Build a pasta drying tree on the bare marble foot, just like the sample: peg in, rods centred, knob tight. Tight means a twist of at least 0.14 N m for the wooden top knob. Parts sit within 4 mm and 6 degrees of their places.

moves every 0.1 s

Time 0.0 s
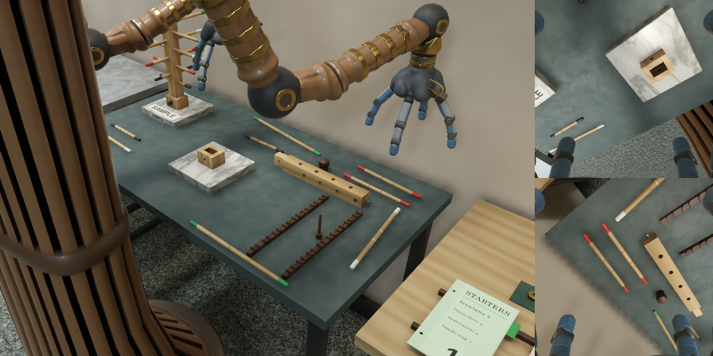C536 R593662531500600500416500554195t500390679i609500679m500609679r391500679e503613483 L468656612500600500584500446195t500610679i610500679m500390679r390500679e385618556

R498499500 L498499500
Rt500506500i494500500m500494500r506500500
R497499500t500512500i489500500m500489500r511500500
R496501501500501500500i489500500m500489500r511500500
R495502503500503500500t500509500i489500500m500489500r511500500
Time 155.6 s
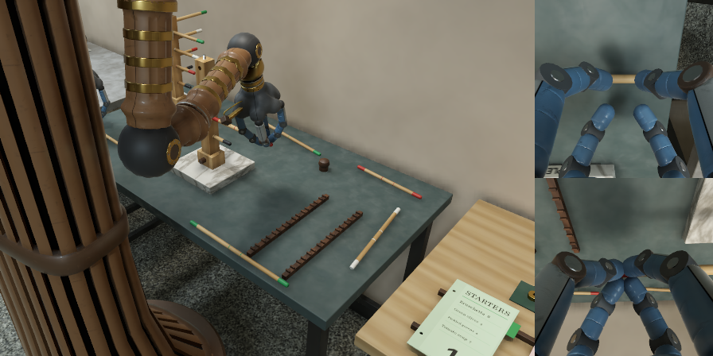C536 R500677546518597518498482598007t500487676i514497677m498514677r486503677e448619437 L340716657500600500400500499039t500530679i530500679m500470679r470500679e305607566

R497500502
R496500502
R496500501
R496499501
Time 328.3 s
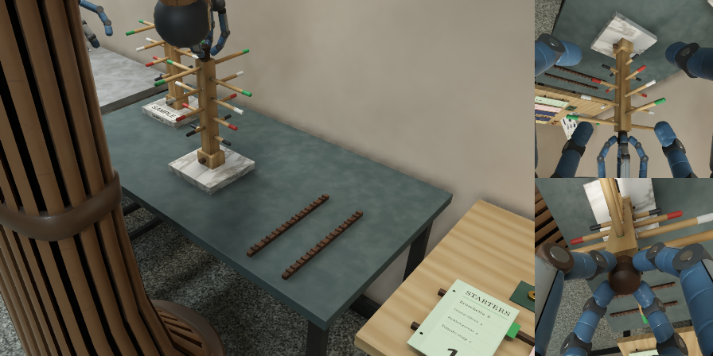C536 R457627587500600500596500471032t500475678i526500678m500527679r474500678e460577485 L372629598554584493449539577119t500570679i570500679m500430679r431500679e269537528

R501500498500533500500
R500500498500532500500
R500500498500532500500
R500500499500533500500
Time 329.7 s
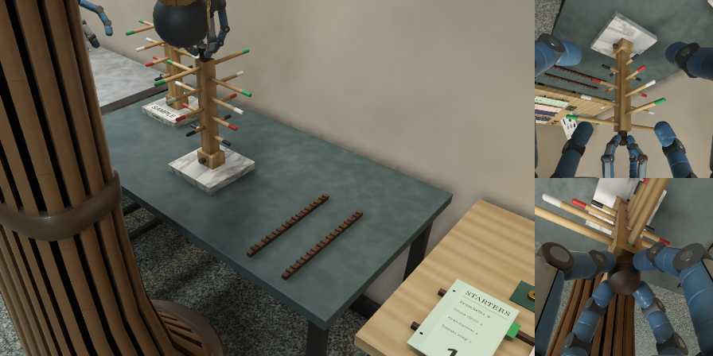C536 R457628587500600500545500411034t500474678i527500678m500527679r473500679e460577485 L372629598554584493449539577119t500570679i570500679m500430679r431500679e269537528

Rt500499499i501500500r499500500
Rt500498500i502500500m500502500r498500500
Rt500498500i502500500m500502500r498500500
Rt500496500i504500500m500504500r496500500
Rt500495500i505500500m500505500r495500500
Rt500495501i504500501
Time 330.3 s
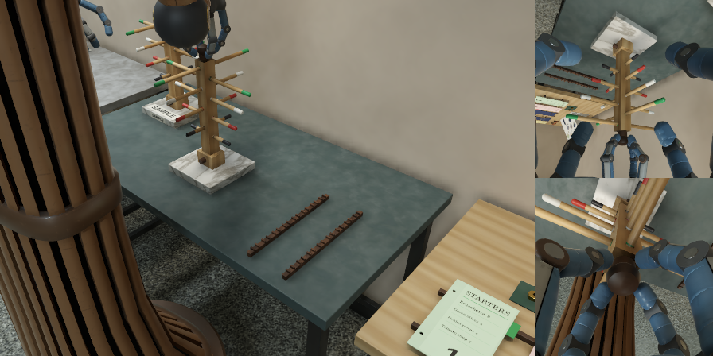C536 R457628587500600500545500411042t500470678i531500678m500531679r469500679e460577485 L372629598554584493449539577119t500570679i570500679m500430679r431500679e269537528

hold
hold
R500499498500496500500i501500500
R501498498500490500500
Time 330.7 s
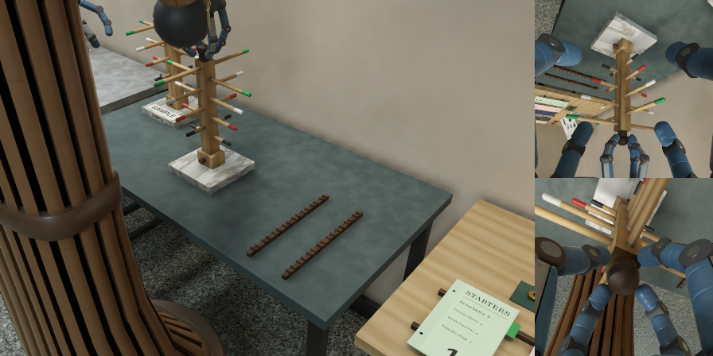C536 R457628587500600500547500412047t500467679i533500679m500534679r467500679e460577485 L372629598554584493449539577119t500570679i570500679m500430679r431500679e269537528

R501498498500484500500
R500499498500478500500
R500500499500468500500
R501500499501459500500
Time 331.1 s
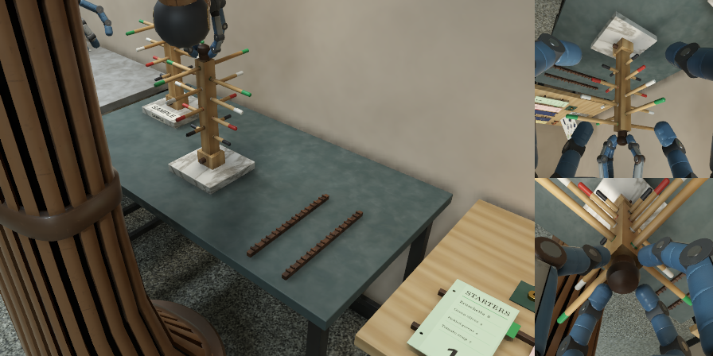C536 R457627587500600500575500434047t500467679i534500679m500534679r467500679e460577485 L372629598554584493449539577119t500570679i570500679m500430679r431500679e269537528

R501499498501454501500
R500499498500454500500
R500499498500454500500
R500499499500453500500
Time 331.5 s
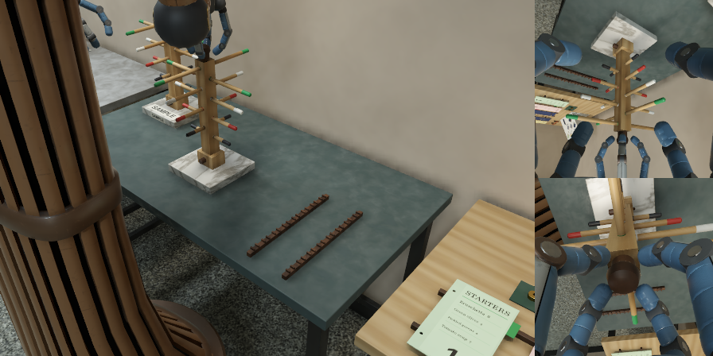C536 R457627587500600500600500498047t500467679i534500679m500534679r467500679e460577484 L372629598554584493449539577119t500570679i570500679m500430679r431500679e269537528

R500499499500453500500
R501500498500453500500
R501500498500454500500
R500500498501454500500
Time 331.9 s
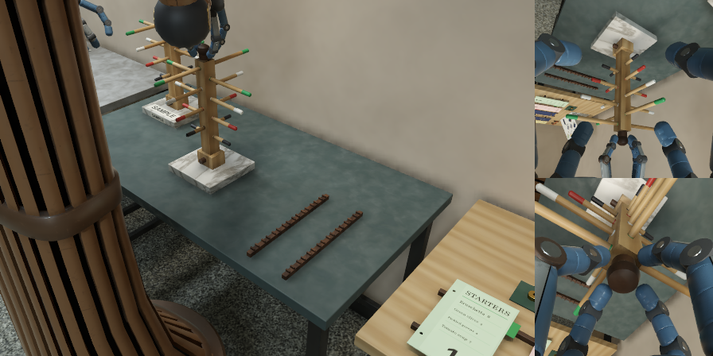C536 R457627587500600500577500564047t500467679i534500679m500534679r467500679e460577485 L372629598554584493449539577119t500570679i570500679m500430679r431500679e269537528

R501500498501454500500
R501499498500454500500
R500499498500453500500
R500499499500452500500
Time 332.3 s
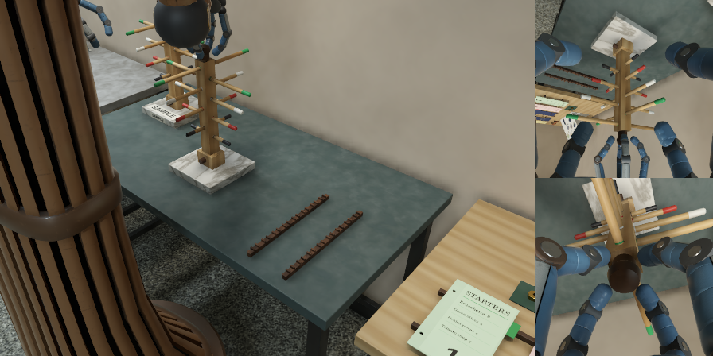C536 R457627587499600500515500599047t500467679i534500679m500534679r467500679e460577484 L372629598554584494449539577119t500570679i570500679m500430679r431500679e269537528

R500500499500452500500
R501500498500452500500
R501499498501453500500
R500499498501453500500
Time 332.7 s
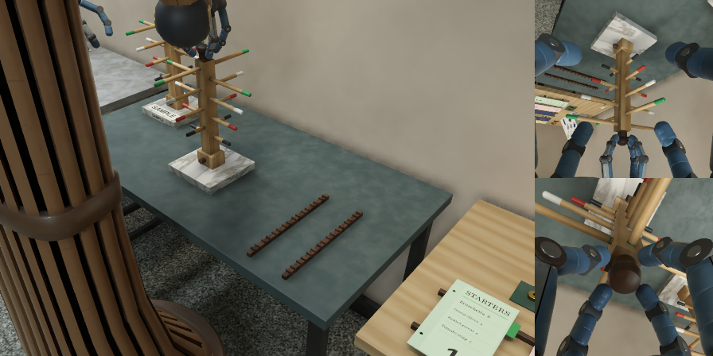C536 R457627587499600500445499584047t500467679i534500679m500534679r467500679e460577484 L372629598554584493449539577119t500570679i570500679m500430679r431500679e269537528

R500499499500452499500
R500499499500452499500
R500499499500452500500
R500500498501452500500
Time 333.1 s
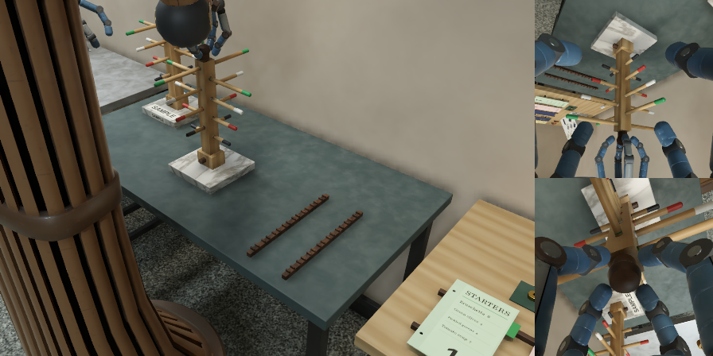C536 R457627587500600500403500525047t500467679i534500679m500534679r467500679e461577485 L372629598554584493449539577119t500570679i570500679m500430679r431500679e269537528

R501499498501452500500
R500499498500453500500
R500499498500453500500
R500500498501452500500
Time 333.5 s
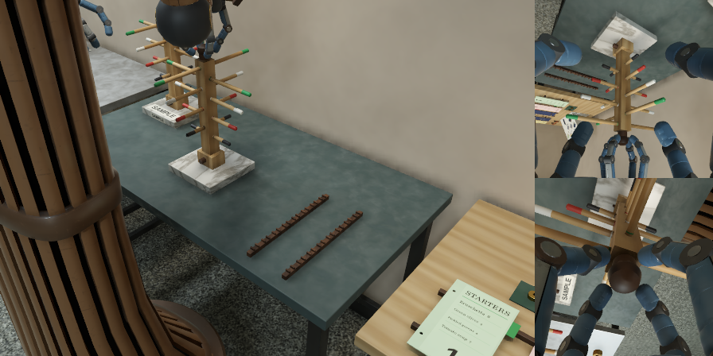C536 R457627587499600500411499454047t500467679i534500679m500534679r467500679e461577485 L372629598554584493449539577119t500570679i570500679m500430679r431500679e269537528

R501499499501452500500
R501499499500454500500
R501499498500463500500
R500500497501474500500
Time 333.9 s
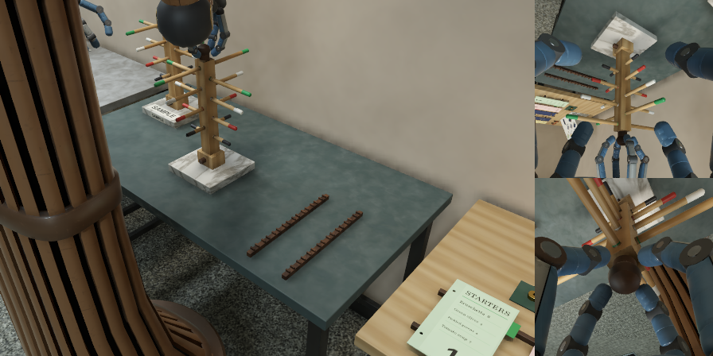C536 R457627587499600500459499409047t500467679i534500679m500534679r467500679e461576485 L372629598554584493449539577119t500570679i570500679m500430679r431500679e269537528

R500500498501486500500
R500499498
hold
hold
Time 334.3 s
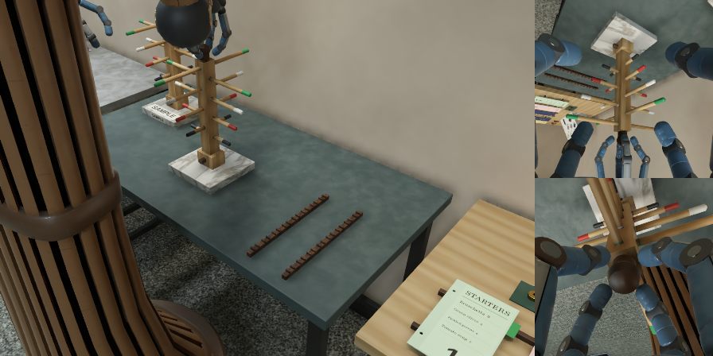C536 R457627587499600500471500404047t500467679i534500679m500534679r467500679e461577484 L372629598554584493449539577119t500570679i570500679m500430679r431500679e269537528

Rt500503500i497500500m500497500r503500500
Rt500505500i491500500m500491500r505500500
Rt500505500i490500500m500490500r505500500
Rt500505500i495500500m500495500r505500500
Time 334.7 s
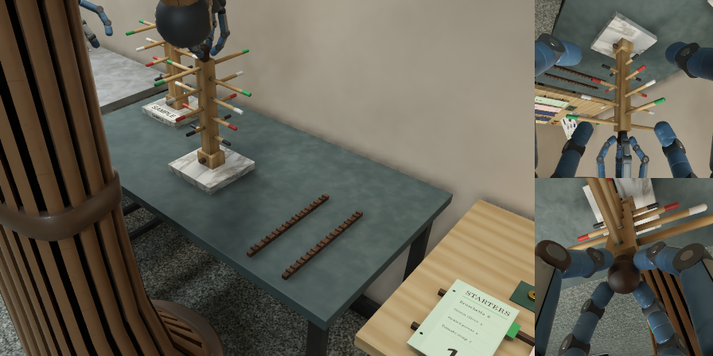C536 R457627587499600500470500404036t500471679i527500679m500527679r471500679e461577484 L372629598554584493449539577119t500570679i570500679m500430679r431500679e269537528

Rt500505500i496500500m500499500r505500500
Rt500501499i497500499m500497499r502500499
Rt500503498i492500496m500491496r506500497
Rt500504497i490499495m500488495r508500496
R500500499m500490495
R500500498i492500496m501492496
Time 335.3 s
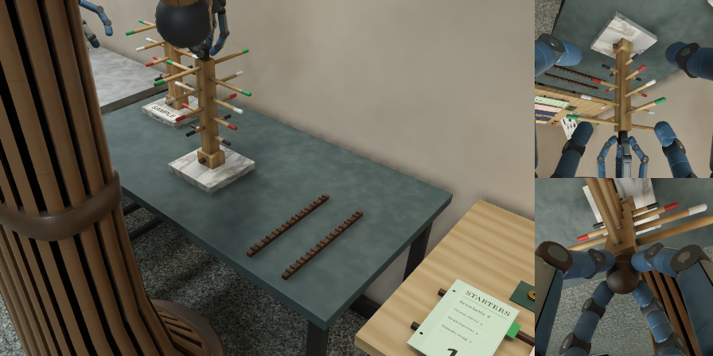C536 R457627587499600500470500404033t500473678i525500679m500525679r473499679e461577484 L372629598554584493449539577119t500570679i570500679m500430679r431500679e269537528

R500500498
hold
R501501499
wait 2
Rt500506498i491501496m500490496r509501496
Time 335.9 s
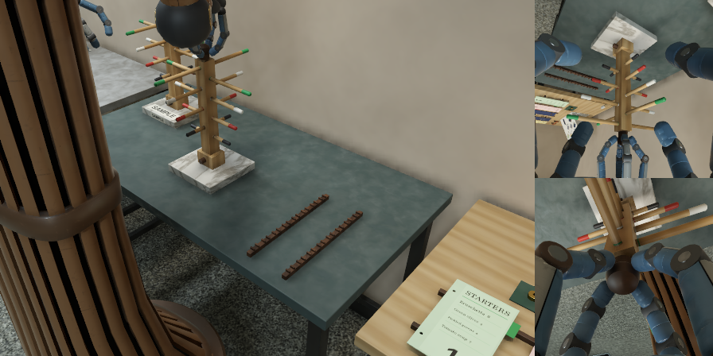C536 R457628587499600500470500404032t500473678i525500678m500525678r473500679e461577484 L372629598554584493449539577119t500570679i570500679m500430679r431500679e269537528

R500500498500502500500t500507497i489501495m500489495r510501495
R500500498500511500500r511501495
R500500498500520500500t500505498i491501496m500490496r509500496
R501500498500526500500t500504498i492501497m500491497r508500497
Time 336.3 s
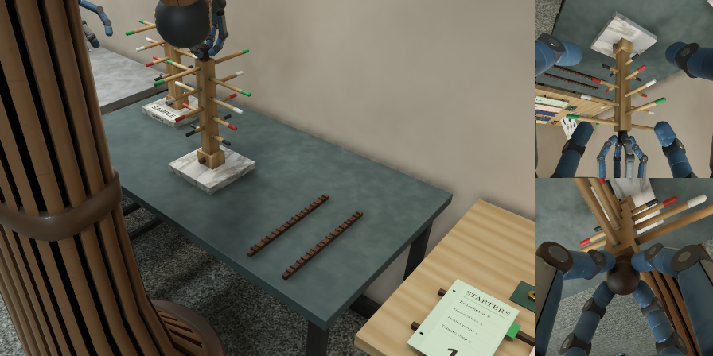C536 R457628587500600500456500410032t500474678i525500678m500525678r473500678e461577484 L372629598554584493449539577119t500570679i570500679m500430679r431500679e269537528

R501500498500530500500t500505498i491501496m500490496r509500496
R501500499500532500500t500506497i489501495m500488495r511500495
R500500499500533500500
R500500499500533500500r510500495
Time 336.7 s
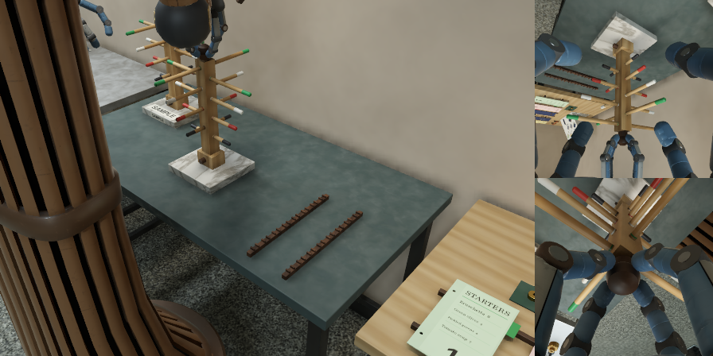C536 R457628587500600500419500441031t500474678i525500678m500525679r474500678e461577484 L372629598554584493449539577119t500570679i570500679m500430679r431500679e269537528

R500499498500532500500m499489494
R501499498500532500500
R501500499500532501500
R500500499500532501500
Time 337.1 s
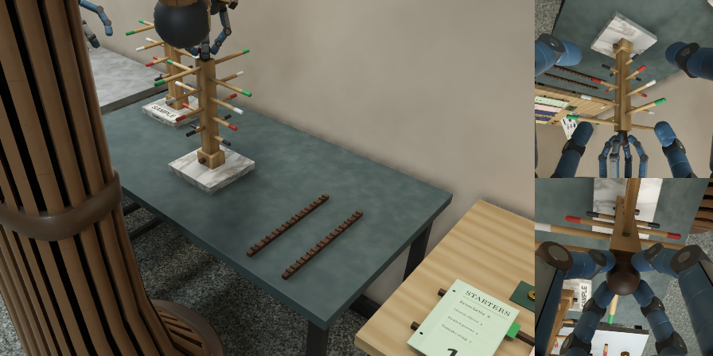C536 R457628587500600500401500487031t500474678i525500678m500524678r474500678e460577484 L372629598554584493449539577119t500570679i570500679m500430679r431500679e269537528

R500500498500532500500
R501500498499532500500
R501500498500532500500
R501500499500532500500
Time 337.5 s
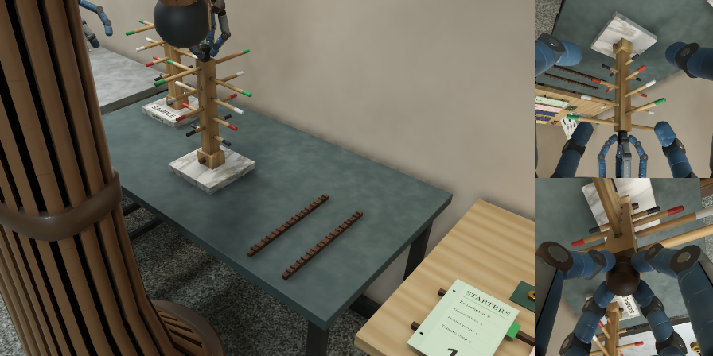C536 R457628587500600500406500535030t500474678i524500678m500524678r474500678e460577484 L372629598554584493449539577119t500570679i570500679m500430679r431500679e269537528

R500500498500532500500
R500500498500532500500
R500500498500532500500
R501500499500532501500
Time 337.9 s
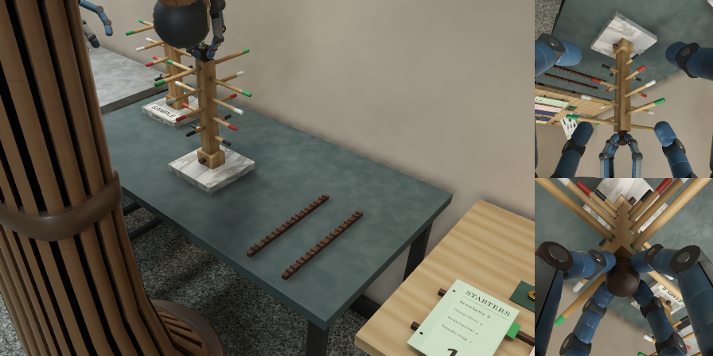C536 R457629587500600500434500575030t500474678i524500678m500523677r475500677e460577484 L372629598554584493449539577119t500570679i570500679m500430679r431500679e269537528

R501500499500532501500
R500500498500532500500t500506497m499491496r508499496
R500500498500532500500
R500500498500532500500
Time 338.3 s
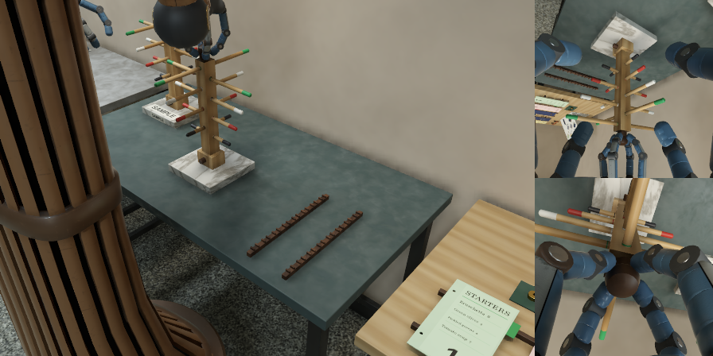C536 R457629587500600500478500598029t500475678i523500678m500523677r475500677e460577484 L372629598554584493449539577119t500570679i570500679m500430679r431500679e269537528

R501500498500532500500
R501500498500532500500
R500500499500532500500
R500500499500532500500
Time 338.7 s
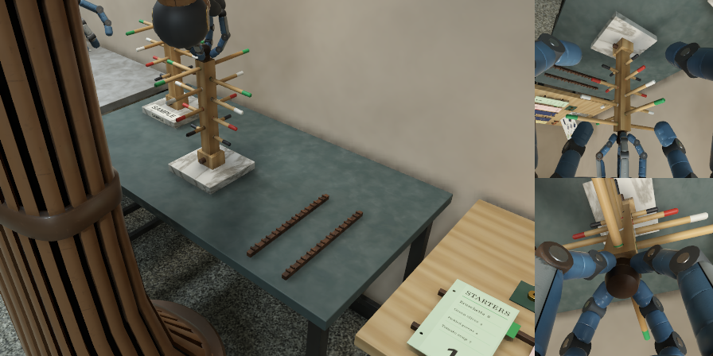C536 R457629587500600500527500596028t500475677i523500678m499523677r475500677e460577484 L372629598554584493449539577119t500570679i570500679m500430679r431500679e269537528

R501500498500533500500
R501500498500533500500
R500500498500532500500m500493497
R500500498500532500500
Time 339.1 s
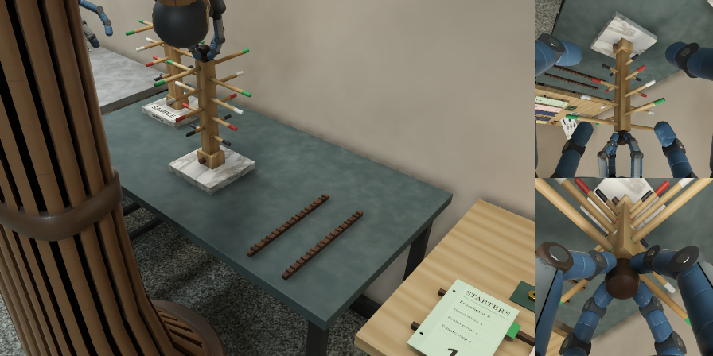C536 R457630587500600500570500571027t500475677i522501677m499522677r475500677e460577484 L372629598554584493449539577119t500570679i570500679m500430679r431500679e269537528

R500500498500532500500
R500500498501532500500
R501500498501532500500
R501500498500532500500
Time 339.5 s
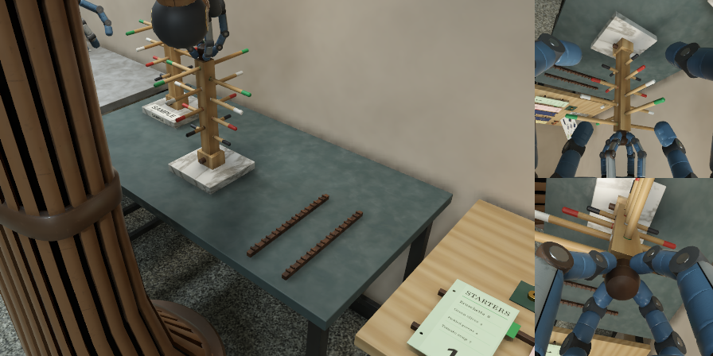C536 R457630587500600500595500530026t500476677i522501677m499522677r476500677e459577484 L372629598554584493449539577119t500570679i570500679m500430679r431500679e269537528

R500500499500532501500i492500496r507500498
R500500499500532500500
R500500498500532500500i492499496
R500500498500532500500
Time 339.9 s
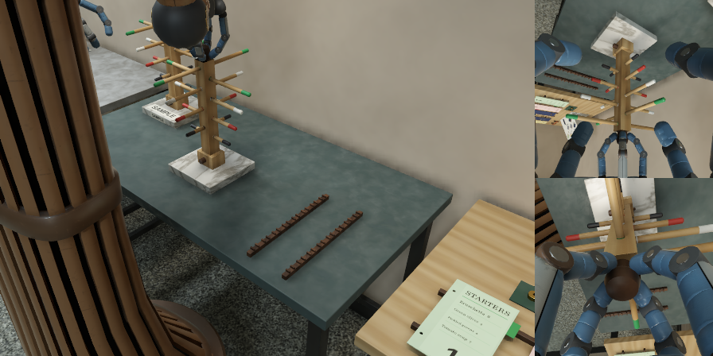C536 R457630587500600500598500481026t500476677i521500677m500522677r476500677e459577484 L372629598554584493449539577119t500570679i570500679m500430679r431500679e269537528

R500500498500532500500
R501500498500532500500m500494497r506499497
R501500498500532500500
R500500499500532500500
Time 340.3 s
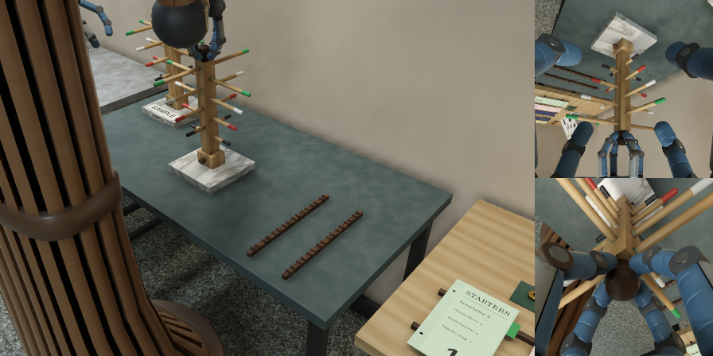C536 R457630587500600500577500437026t500476677i521500677m500521677r476500677e459577484 L372629598554584493449539577119t500570679i570500679m500430679r431500679e269537528

R500500499500531500500
R500500498501528500500
R500500498501522500500
R500500499500512500500
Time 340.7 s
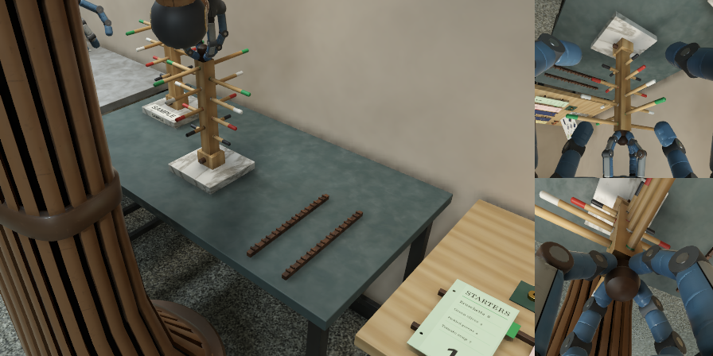C536 R457631587500600500545500411025t500476677i521500677m500521677r477500677e459577484 L372629598554584493449539577119t500570679i570500679m500430679r431500679e269537528

hold
Rt500503499i494500498m500496499r504499498
Rt500502499i496500498m500498499r503499498
Ri497500499r502500499
Rt500501500i499500500m500499500r501500500
Rt500499500i501500500m500500499r500500501
Rt500498500i501500500m500501500r499500500
Ri502500499m500502499r498500499
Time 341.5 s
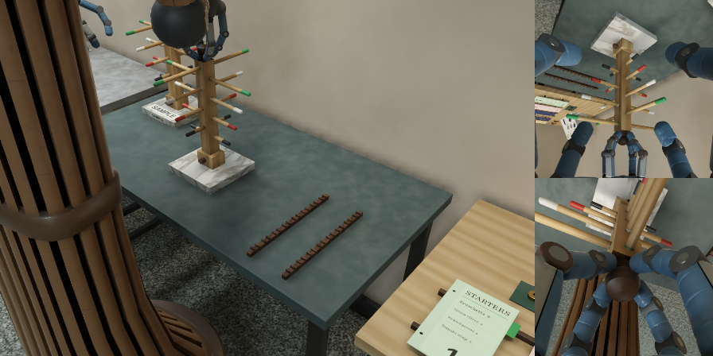C536 R457631587500600500542500409029t500475677i523500677m500523677r475500678e459577484 L372629598554584493449539577119t500570679i570500679m500430679r431500679e269537528

Rt500497500i503500500m500503500r497500500
Rt500495500i508500500m500507500r494500500
Rt500494501i508500501m500508501r494500501
Ri508500501m500508501r495500501
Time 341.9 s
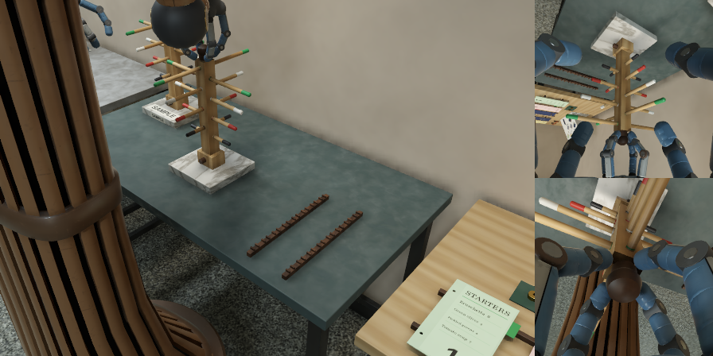C536 R457631587500600500542500409041t500469677i530500677m500530677r470500678e459577484 L372629598554584493449539577119t500570679i570500679m500430679r431500679e269537528

Rt500497502m500505502r496500502
R501499498500499500500t500498501i503500501
R501499498500494500500r498500501
R501498498500488500500
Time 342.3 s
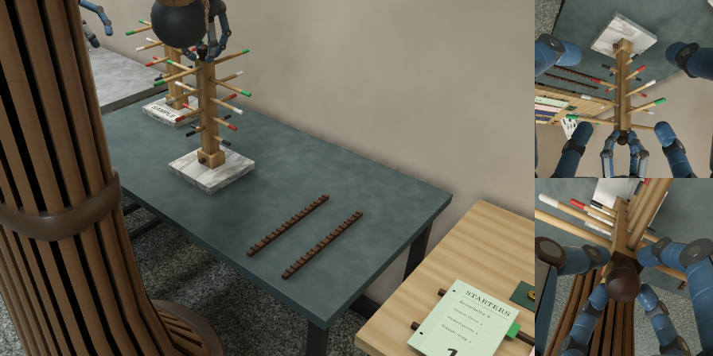C536 R457631587500600500548500412047t500467679i533500678m500533679r467500679e459577484 L372629598554584493449539577119t500570679i570500679m500430679r431500679e269537528

R500498498501480500500
R500499498501473500500
R500500498500465500500
R501500499500458500500
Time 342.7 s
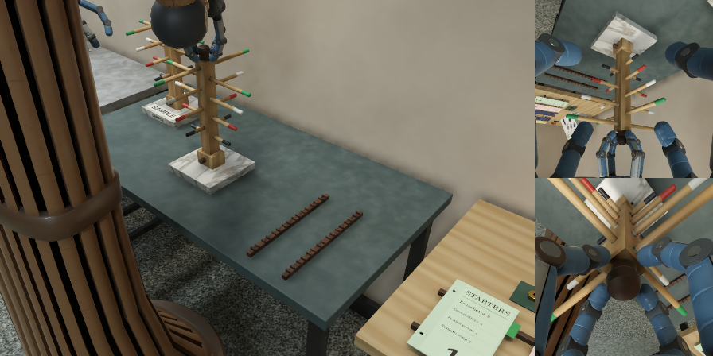C536 R457630587500600500582500443047t500467679i533500678m500533679r466500679e459577484 L372629598554584493449539577119t500570679i570500679m500430679r431500679e269537528

R501499499500454500500
R500499498500454500500
R500500498500454500500
R500500498500454500500
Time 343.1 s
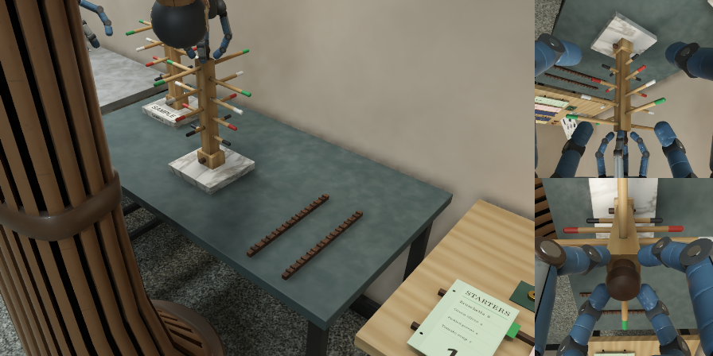C536 R457631587500600500599500510047t500467679i533500678m500533679r466500679e459577484 L372629598554584493449539577119t500570679i570500679m500430679r431500679e269537528

R501499498501454500500
R501499499501454500500
R501499499500454500500
R501499499500454500500
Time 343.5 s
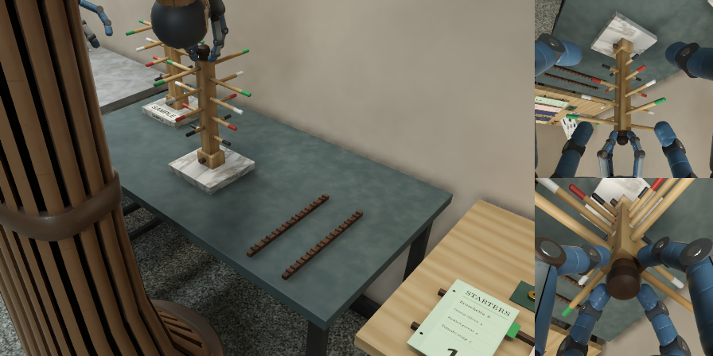C536 R457630587500600500569500573047t500467679i533500678m500533679r466500679e459577484 L372629598554584494449539577119t500570679i570500679m500430679r431500679e269537528

R500500499500454500500
R500500498500454500500
R500499498500454500500
R500499498500454500500
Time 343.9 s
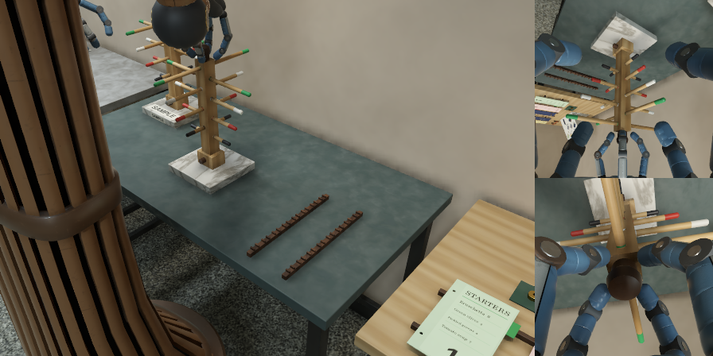C536 R457630587499600500505500600047t500467679i533500678m500533679r466500679e459577484 L372629598554584493449539577119t500570679i570500679m500430679r431500679e269537528

R500499498500454500500
R500500498500454500500
R500500499501454500500
R500499499501454500500
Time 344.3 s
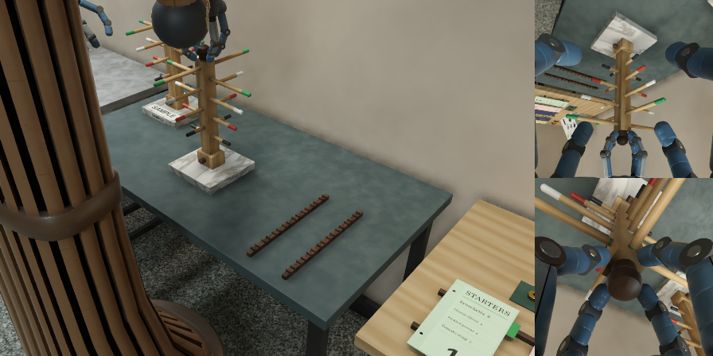C536 R457630587499600500439499579047t500467679i533500678m500533679r466500679e459577484 L372629598554584493449539577119t500570679i570500679m500430679r431500679e269537528

R500499498500453500500
R500499498500453500500
R500499498501454500500
R501499498501454500500
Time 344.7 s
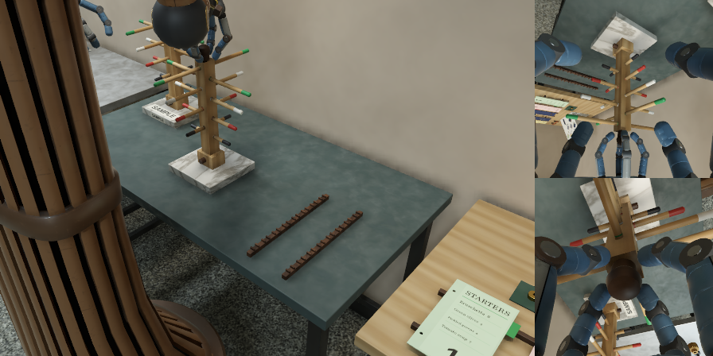C536 R456630587499600500402499519047t500467679i533500678m500533679r466500679e459577484 L372629598554584493449539577119t500570679i570500679m500430679r431500679e269537528

R501499499500454499500
R501499499500454499500
R501499498501454500500
R500499498501454500500
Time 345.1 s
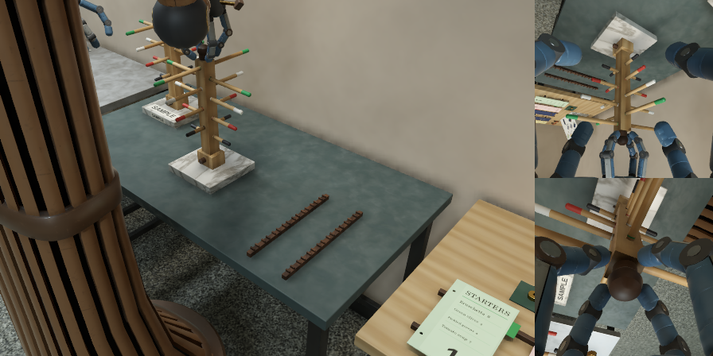C536 R457630587499600500413500451047t500467679i533500678m500533679r466500679e460577484 L372629598554584493449539577119t500570679i570500679m500430679r431500679e269537528

R500499498500454500500
R501499498500459500500
R501499498500467500500
R500500498500478500500
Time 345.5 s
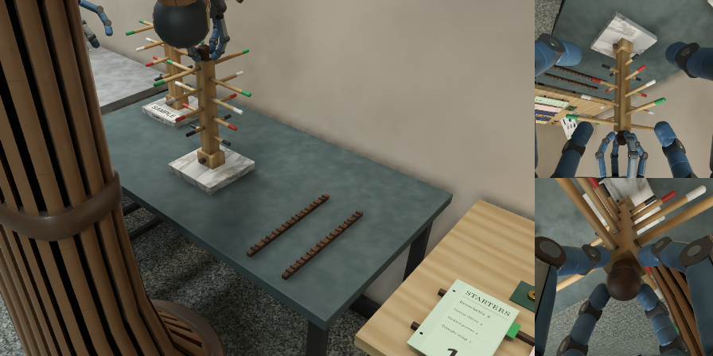C536 R457630587500600500453500411047t500467679i533500678m500533679r466500679e460577484 L372629598554584493449539577119t500570679i570500679m500430679r431500679e269537528

R500500499501490500500
hold
hold
R501499498500501500500t500502500i498500500m500497500r504500499
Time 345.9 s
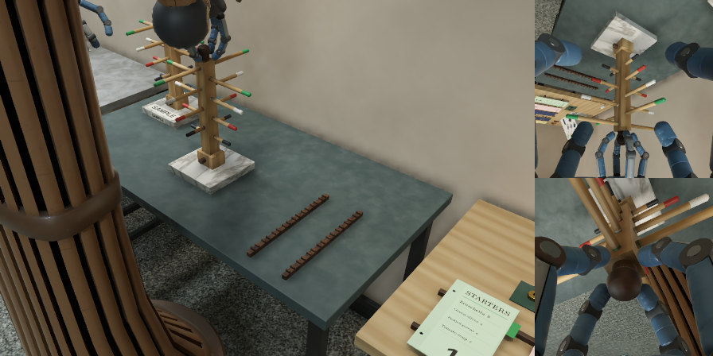C536 R457630587500600500458500409047t500467679i533500678m500533679r466500679e460577484 L372629598554584493449539577119t500570679i570500679m500430679r431500679e269537528

Rt500508500i492500500m500492500r509500499
Rt500512500i489500500m500488500r513500500
Rt500512500i488500500m500488500r512500500
Rt500503499i498500499m500498499r502500499
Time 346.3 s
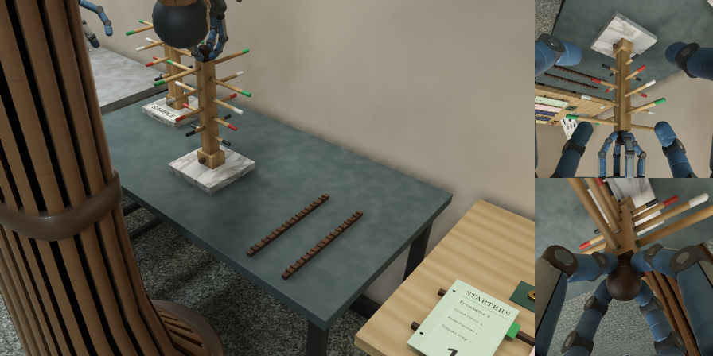C536 R457630587500600500457500410027t500478679i523500679m500524680r477500680e460577484 L372629598554584493449539577119t500570679i570500679m500430679r431500679e269537528

Rt500502498i495500497m500494496r505500496
Rt500505496i492500495m500489493r510500494
Rt500507496i490500495m500487494r512500494
R500499499500501500500r511501495
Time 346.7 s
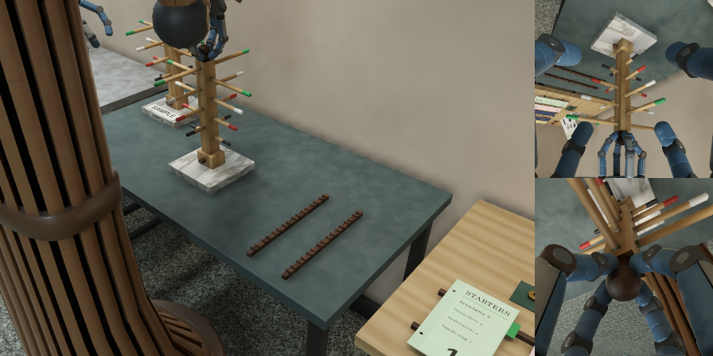C536 R457630587500600500457500410025t500478678i522500677m500523678r478499678e460577484 L372629598554584493449539577119t500570679i570500679m500430679r431500679e269537528

R500498498500510500500m500490495r510501495
R500498498500520500500
R500498498500532500500m499490495
R501499499500541500500t500507496i490501495m499488494r511500494
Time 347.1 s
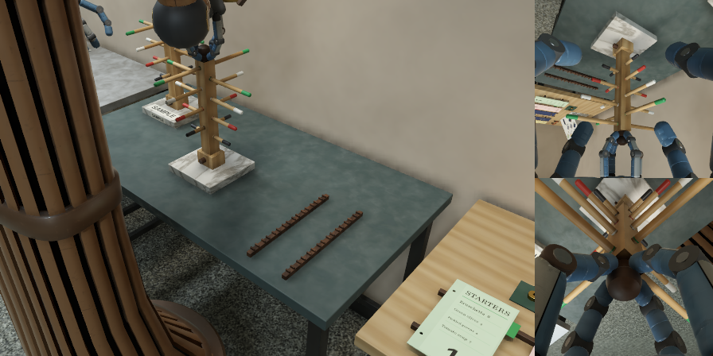C536 R457630587500600500427500432025t500478678i522499677m501522678r478500678e460577484 L372629598554584493449539577119t500570679i570500679m500430679r431500679e269537528

R501499498500546500500t500509496i488502494m498486493r513500494
R500499498500547500500t500510495i486502493m498485492r514499493
R500499498500547500500
R501499498500548500500
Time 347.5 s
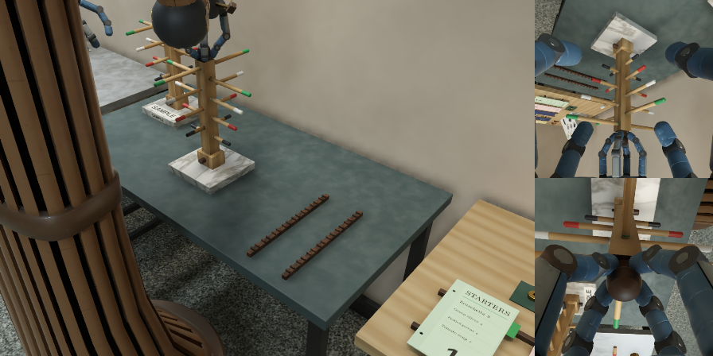C536 R457630587500600500400500497024t500478677i522500677m500522678r478500678e459577484 L372629598554584493449539577119t500570679i570500679m500430679r431500679e269537528

R501499498500548500500
R500499498500548500500
R500498499500548500500
R500498499500547500500
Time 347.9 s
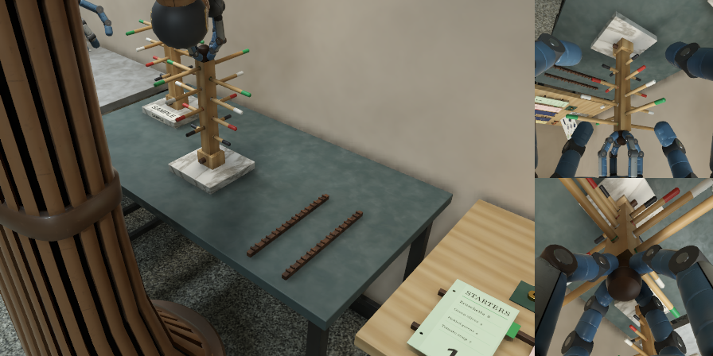C536 R457631587500600500424500565024t500478677i522500677m500522678r478500678e459577484 L372629598554584493449539577119t500570679i570500679m500430679r431500679e269537528

R500498499500547500500
R500498499500546500500
R501498499500542500500
R501498499500538500500
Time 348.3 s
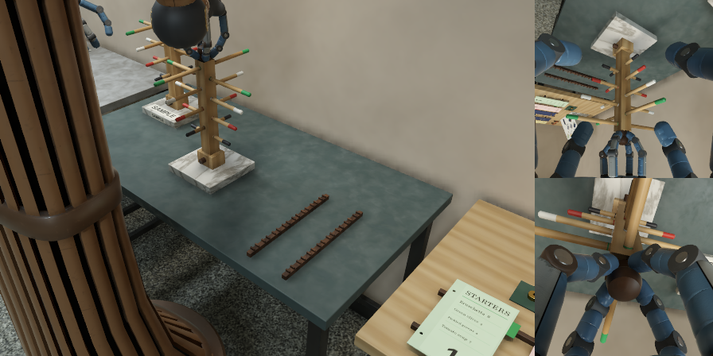C536 R457631587500600500480500598024t500479677i522498677m502522678r478502678e459577484 L372629598554584493449539577119t500570679i570500679m500430679r431500679e269537528

R501498498500532501500t500507496i489504494m496487493r511497494
R500498498500527501500t500506497i492505496m495490495r508495496
R500498498500522500500i491506496m493489495r509494496
R500498498500517500500t500508496i489506495m493488494r510493495
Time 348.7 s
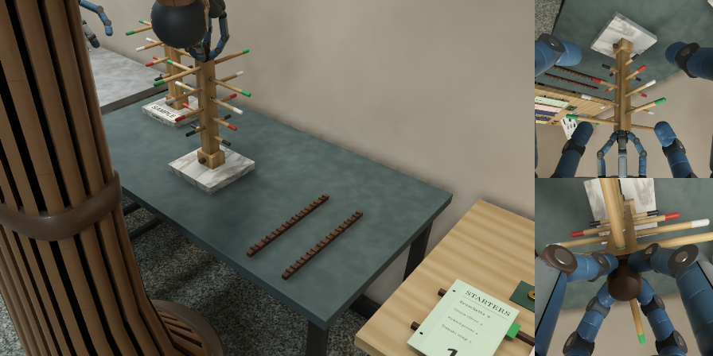C536 R457631587500600500518500598025t500478678i522498677m503522678r478502678e459577484 L372629598554584493449539577119t500570679i570500679m500430679r431500679e269537528

R500499498500500500500t500509495i487506493m493486492r512493493
hold
Rr513493493
Rt500510495i489505494m495487493
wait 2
